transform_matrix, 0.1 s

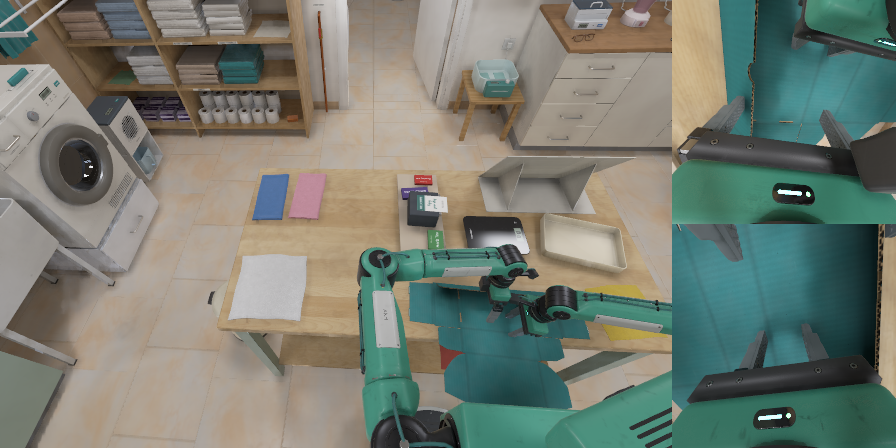R 451 -160 897, 2 26 -96, 100 -6 0, 50. L 500 -75 954, -17 1 -99, -98 6 17, 110. Base. Camera 53 326 1988, 58 8 -81, 7 -100 -5
right matrix: 0.060 0.998 0.017 0.451 0.963 -0.063 0.264 -0.160 0.264 0.000 -0.964 0.897; gripper: 0.050
left matrix: -0.057 -0.984 -0.169 0.500 -0.998 0.056 0.011 -0.075 -0.001 0.170 -0.986 0.954; gripper: 0.110
base: 0.000 0.000 0.000

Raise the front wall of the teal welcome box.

right matrix: 0.061 0.998 0.013 0.451 0.963 -0.063 0.264 -0.160 0.264 -0.004 -0.965 0.887
left matrix: -0.057 -0.982 -0.180 0.492 -0.998 0.056 0.012 -0.074 -0.002 0.180 -0.984 0.946
